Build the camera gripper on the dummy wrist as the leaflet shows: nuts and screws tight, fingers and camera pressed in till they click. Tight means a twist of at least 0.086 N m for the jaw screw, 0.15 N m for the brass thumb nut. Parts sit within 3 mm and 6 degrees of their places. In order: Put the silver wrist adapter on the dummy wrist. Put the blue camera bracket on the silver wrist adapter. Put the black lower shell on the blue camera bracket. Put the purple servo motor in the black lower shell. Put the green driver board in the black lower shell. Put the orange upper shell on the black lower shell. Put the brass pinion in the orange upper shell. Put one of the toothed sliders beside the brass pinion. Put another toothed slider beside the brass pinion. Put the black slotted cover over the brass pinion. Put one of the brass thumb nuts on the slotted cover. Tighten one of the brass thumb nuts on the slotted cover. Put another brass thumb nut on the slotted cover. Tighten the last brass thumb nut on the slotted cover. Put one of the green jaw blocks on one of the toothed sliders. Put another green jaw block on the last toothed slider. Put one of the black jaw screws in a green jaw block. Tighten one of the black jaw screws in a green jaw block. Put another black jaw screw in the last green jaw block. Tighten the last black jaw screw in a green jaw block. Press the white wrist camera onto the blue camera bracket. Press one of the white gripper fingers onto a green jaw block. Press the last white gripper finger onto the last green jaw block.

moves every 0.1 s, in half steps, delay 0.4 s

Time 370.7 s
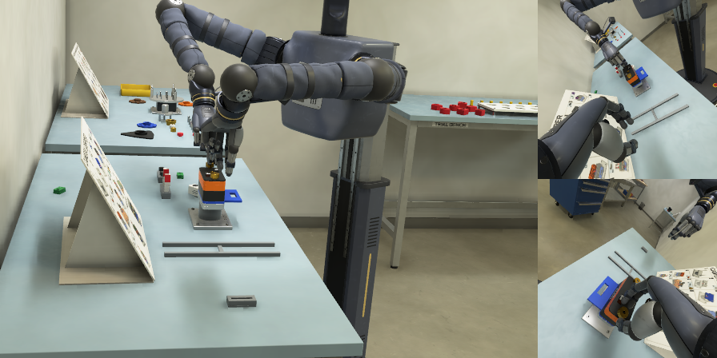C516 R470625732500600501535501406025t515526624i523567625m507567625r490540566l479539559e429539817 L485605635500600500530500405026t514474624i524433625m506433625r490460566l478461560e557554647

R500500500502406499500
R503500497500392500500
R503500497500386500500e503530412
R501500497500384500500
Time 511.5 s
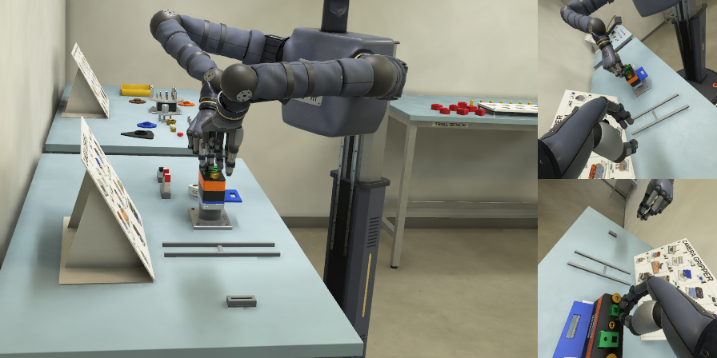C516 R470624713500600500486500401008t515536624i524557625m506562626r490543556l478542551e428547798 L485604635500600500530500405026t514474624i524433625m506433625r490460566l478461560e557553646

Rt502495500i500507500m499501499r500499503l500499503
Rt503497500i500504500r500498507l501498506
Ri500501501m499498500r500499504l500499503
Rl500500503
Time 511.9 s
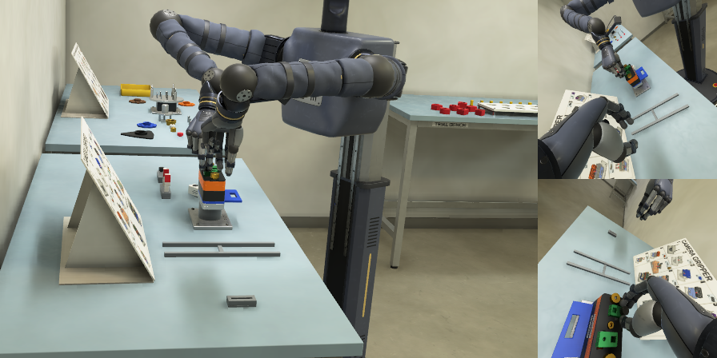C516 R469624713500600500486500401016t511532624i524561625m508566626r490543556l478542551e428547798 L485605635500600500530500405026t514474624i524433625m506433625r490460566l478461560e557553646

Rt501500500i500499500r500500502l500500502
hold
Rr500500502
Rr500500502l500500501
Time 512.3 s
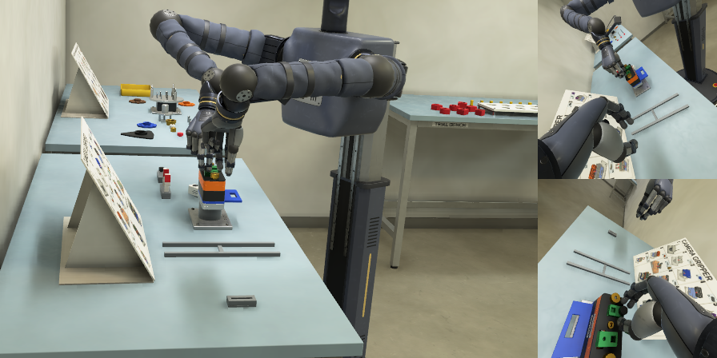C516 R469624713500600500486500401023t514528624i524566625m506566625r490541562l478539556e428547798 L485605635500600500530500405026t514474624i524433625m506433625r490460566l478461560e557553646

R500498500t500497500i500503500m500503500
R500488500r500500502
R499476503500498500500l501500501
R492474523500486500500e501472537
R484478544500474500500e499470564
R473488564500464500500e499474585
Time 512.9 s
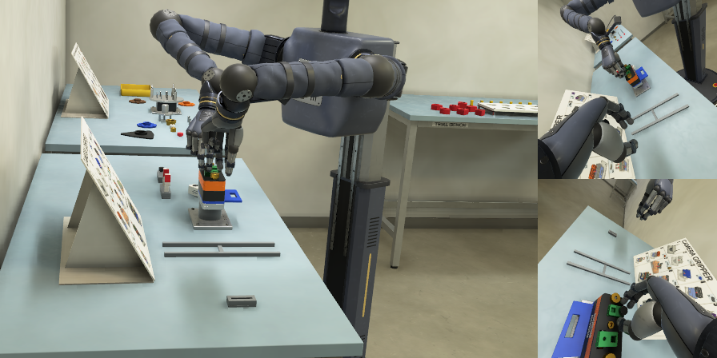C516 R469624713500600500486500401024t515527624i524567625m506566625r490541565l478540559e428547798 L485605635500600500530500405026t514474624i524433625m506433625r490460566l478461560e557553646

R469496574500458500500e507466586
R468500577499456498500
R470500572500458500500e507502586
R473500568500458500500e501546593
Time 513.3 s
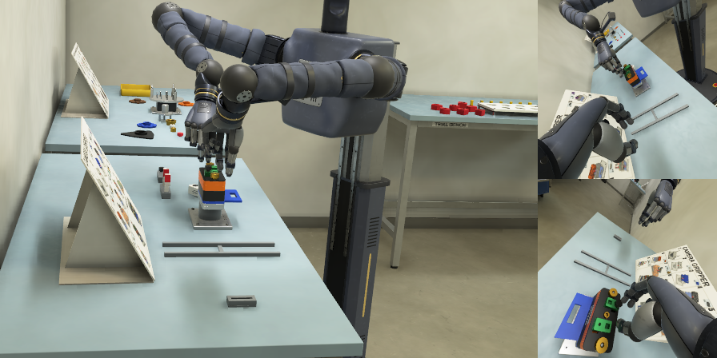C516 R467619719500600500499500400028t515525624i524568625m506568625r490541566l479539560e428542806 L485605635500600500530500405026t514474624i524433625m506433625r490460566l478461560e557553647

R471500569502458499500e501576593
R466502582502450499500e509590596
R461502597502442499500e519576590
R457502608502438499500
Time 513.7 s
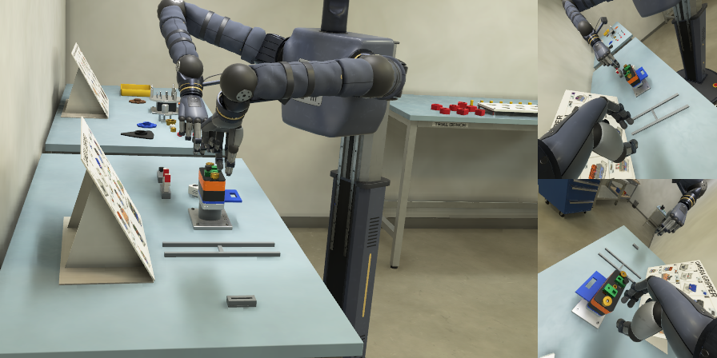C516 R460619735500600499530499404028t515525624i524568625m506568625r490541566l479539560e429538825 L485604635500600500530500405026t514474624i524433625m506433625r490460566l478461560e557553647

R455500608502436499500
R454500611502432499500
R454502611503432501500
R452502612503432501500e517504530
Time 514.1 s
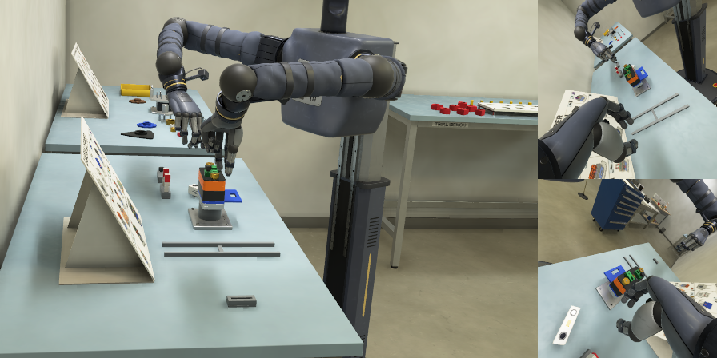C516 R452619753500600499563499422028t515525624i524568625m506568625r490541566l479540560e430555845 L485605635500600500530500405026t514474624i524433625m506433625r490460566l478461560e557553646

R453502614503432501500e514500522
R453502614503432501500e515496520
R452502612503434501500
R451508610504434500500
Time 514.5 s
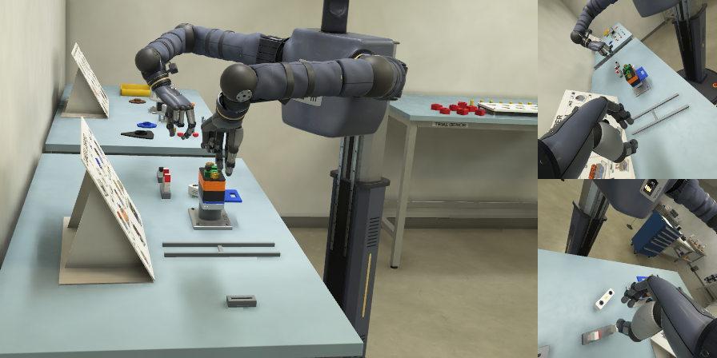C516 R442619776500600499592499460028t515525624i524568625m506568625r490541566l479540560e436560857 L485605635500600500530500405026t514474624i524433625m506433625r490460566l478461560e557553647

R454522607505436502500
R466556582505452502500
R481592547504472500500
R493604518
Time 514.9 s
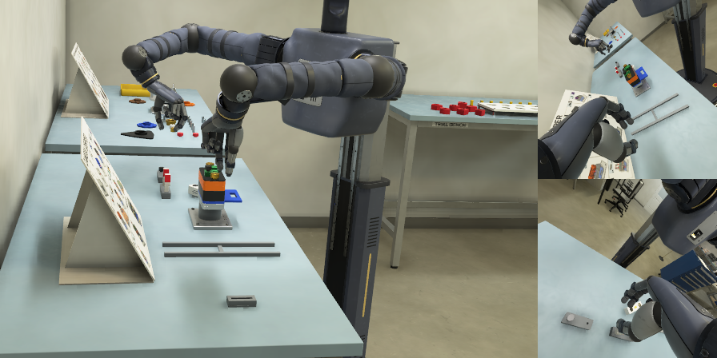C516 R432619799500600497600500508028t515525624i524568625m506568625r490541566l479540560e440560863 L485605635500600500530500405026t514474624i524433625m506433625r490460566l478461560e557553646

R497592503503496501500
R498568501
R501544502e490504487
R501524502
